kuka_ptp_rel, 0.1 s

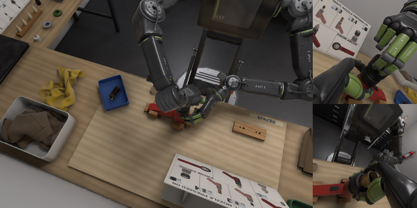R joints 105 11 -117 53 -30 98 63, 493 -68 205, 0 0 -100, -89 45 0, 47, tips 15 14 124, 24 78 126, 5 74 125, -10 42 56, -22 42 51. L joints 50 31 -81 113 -13 -47 151, 491 -67 127, 27 -90 -34, -96 -29 0, 53, tips 15 -14 124, 23 -80 125, 7 -82 124, -10 -43 56, -22 -42 51. Torso joints 407. Camera 857 -14 962, -38 -19 -91, -36 93 -4

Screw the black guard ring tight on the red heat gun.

R: PTP_REL {A1 0.11, A2 0.35, A3 -0.03, A4 0.48, A5 0.08, A6 -0.56, A7 0.73}
R: GRIP(33.6)
R: SET_thumb({thumb_x -1.1, thumb_y -14.2, thumb_z 3.0})
R: SET_index({index_x 1.0, index_y 8.3, index_z 1.5})
R: SET_middle({middle_x -0.4, middle_y 6.4, middle_z 2.0})
L: GRIP(37.9)
